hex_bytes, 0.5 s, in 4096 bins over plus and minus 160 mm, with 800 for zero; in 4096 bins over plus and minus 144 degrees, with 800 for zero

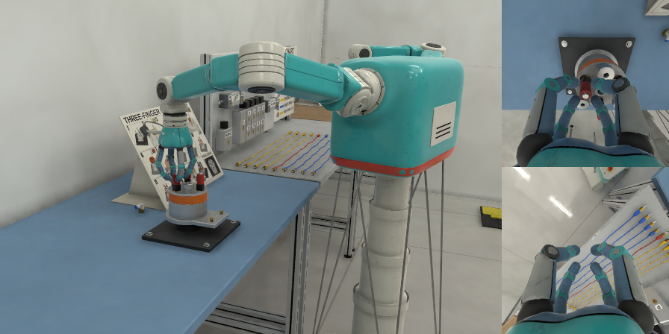R 404 309 1978, 0 100 0, -91 0 40, 26, tips 0 -20 123, 20 0 123, 0 20 123, -20 0 123. L -176 375 1273, 2 100 0, -41 1 91, 28, tips 0 21 123, 21 0 123, 0 -21 123, -21 0 123. Base. Camera 536, 1 26 96, 100 -3 0

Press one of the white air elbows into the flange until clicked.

800800800800800800C978008008008008008008008008008008008007FE7FF6A6800800800C5E800800800800800800800800800800800800800800800
